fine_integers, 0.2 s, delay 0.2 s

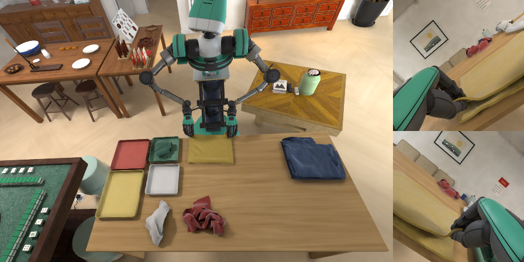R 488 -154 51, 58 6 -81, 80 9 59, 0, tips 13 38 125, 21 51 126, 4 49 127, -13 47 122, -27 49 109. L 501 98 32, 58 -6 -81, -81 9 -58, 0, tips 15 -36 125, 21 -51 126, 4 -49 126, -13 -47 122, -28 -49 109. Base. Camera 1280 -20 1108, -61 -8 -79, -1 100 -9
48826,-15449,5057,17700,19694,6379,0,1335,3823,12533,2109,5103,12587,387,4877,12665,-1258,4723,12177,-2721,4885,10919,50079,9818,3176,-17735,19733,-6383,0,1483,-3581,12528,2113,-5051,12569,436,-4879,12576,-1259,-4710,12205,-2758,-4866,10921,0,0,0

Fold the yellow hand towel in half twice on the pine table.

48070,-15405,4484,17705,19693,6378,0,1771,6378,11560,2030,3832,12096,473,4052,12249,-1258,4718,12178,-2713,4882,10919,49984,9806,3091,-17735,19734,-6382,54,1706,-6095,11547,1956,-3725,12028,476,-4234,12230,-1260,-4705,12205,-2750,-4863,10921,-21,0,-1
